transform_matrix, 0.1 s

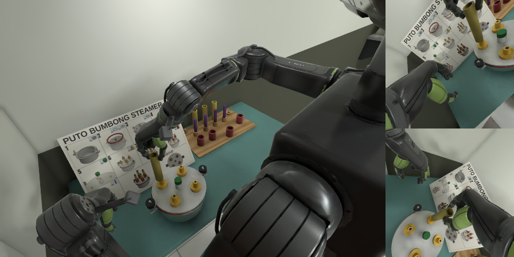R 407 194 1052, 1 0 -100, 78 62 0, 11, tips 16 29 124, 16 65 125, 7 45 63, -10 42 55, -22 42 50. L 369 369 972, 0 0 -100, -93 36 0, 41, tips 15 -19 124, 23 -75 125, 6 -75 125, -10 -40 66, -22 -39 60. Base. Camera 11 356 1470, 61 -49 -62, -66 -75 -6
right matrix: -0.623 0.782 0.006 0.407 0.782 0.623 -0.001 0.194 -0.004 0.004 -1.000 1.052; gripper: 0.011; thumb: 0.016 0.029 0.124; index: 0.016 0.065 0.125; middle: 0.007 0.045 0.063; ring: -0.010 0.042 0.055; little: -0.022 0.042 0.050
left matrix: -0.355 -0.935 0.001 0.369 -0.935 0.355 0.001 0.369 -0.002 -0.001 -1.000 0.972; gripper: 0.041; thumb: 0.015 -0.019 0.124; index: 0.023 -0.075 0.125; middle: 0.006 -0.075 0.125; ring: -0.010 -0.040 0.066; little: -0.022 -0.039 0.060
base: 0.000 0.000 0.000

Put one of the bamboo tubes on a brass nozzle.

right matrix: -0.623 0.782 0.006 0.405 0.782 0.623 -0.001 0.192 -0.004 0.004 -1.000 1.050; gripper: 0.000; thumb: 0.017 0.040 0.121; index: 0.017 0.056 0.122; ring: -0.011 0.042 0.056; little: -0.021 0.042 0.050
left matrix: -0.355 -0.935 0.002 0.369 -0.935 0.355 0.003 0.369 -0.003 -0.001 -1.000 0.972; index: 0.023 -0.074 0.125; little: -0.021 -0.039 0.060
